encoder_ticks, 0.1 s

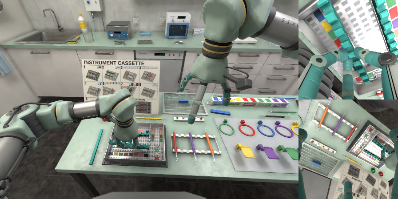R joints 107 36 -77 110 -119 134 118, 425 -154 294, 0 0 -100, 0 100 0, 142, tips 0 -82 147, 71 41 147, -71 41 147. L joints 74 27 -81 114 -144 121 41, 427 84 52, 0 0 -100, 100 -5 0, 7, tips 0 20 147, 7 -4 145, -5 -4 146. Torso joints 410. Base. Head 0 40. Camera 112 -1 571, 76 0 -65, 0 -100 0
3262,2456,1166,3296,696,3573,3396,142,0,-82,147,71,41,147,-71,41,147,2887,2355,1131,3345,407,3421,2515,7,0,20,147,7,-4,145,-5,-4,146,410,0,0,2048,2047,2504

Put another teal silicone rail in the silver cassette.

3262,2456,1166,3296,696,3573,3396,142,0,-82,147,71,41,147,-71,41,147,2886,2358,1131,3346,406,3419,2513,0,0,1,138,-2,7,138,7,12,134,410,0,0,2048,2047,2504
